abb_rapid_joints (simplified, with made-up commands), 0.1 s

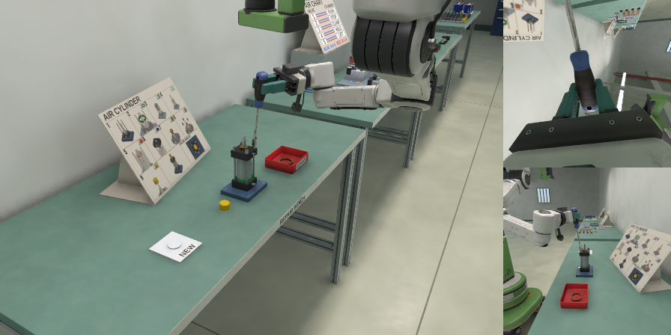R joints 79 63 -97 70 -22 86 66, 790 -153 341, 14 99 0, -98 14 -16, 32. Torso joints 570. Base. Camera -52 676 684, 65 -61 -45, -68 -73 1
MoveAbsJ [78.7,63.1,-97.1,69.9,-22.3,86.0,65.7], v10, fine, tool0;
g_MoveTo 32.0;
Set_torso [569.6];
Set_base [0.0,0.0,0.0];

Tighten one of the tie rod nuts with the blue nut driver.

MoveAbsJ [78.5,63.2,-97.1,70.1,-21.7,82.0,69.0], v100, fine, tool0;
g_MoveTo 0.0;
Set_base [0.1,0.1,0.0];
